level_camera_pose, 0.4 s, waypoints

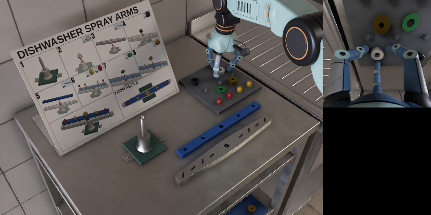R 181 748 952, -1 100 0, -99 -1 -14, 47, tips 0 -31 147, 27 15 147, -27 15 147. Camera 775, -1 70 72, 100 2 0
R545687488499600500401499486047t500500500i500500500m500500500

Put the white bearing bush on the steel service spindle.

R545687488500600500401500487030t500509500i493496500m507496500
